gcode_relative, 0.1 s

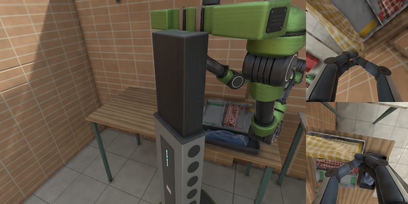R 527 -57 267, 7 3 -100, -62 -78 -6, 0, tips 0 0 140, 12 3 143, -12 4 145. L 749 114 239, 18 -1 -98, 19 98 3, 0, tips 0 4 141, 12 -5 144, -12 -6 145. Base. Camera -469 -543 771, 36 81 -47, 89 -45 -8

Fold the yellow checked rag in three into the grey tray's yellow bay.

T1 G91 G1 X-1.3 Y2.2 Z-3.7 A-0.1 B0.4 C-0.1 S0.0
T2 G91 G1 X-1.2 Y2.7 Z-3.9 A0.1 B0.8 C0.0 S0.0
